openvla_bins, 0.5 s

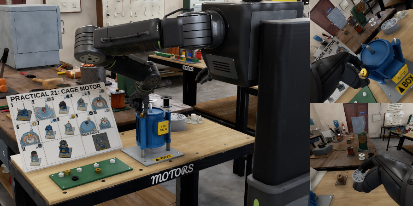R 202 -99 1789, -68 74 1, -27 -26 92, 35, tips 13 15 104, 20 63 105, 5 63 105, -8 34 56, -18 33 50. L -49 41 1557, 1 96 27, 44 24 -86, 31, tips 13 -18 104, 19 -61 106, 6 -61 105, -8 -34 55, -18 -33 50. Base. Camera 1412, -1 -96 -27

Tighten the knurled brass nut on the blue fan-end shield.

128 128 128 128 128 128 110 128 128 128 128 128 128 128 128 128 128 128 128 128 128 128 128 128 129 127 80 115 115 128 128 128 128 130 128 128 128 128 128 128 128 128 128 128 128 128 128
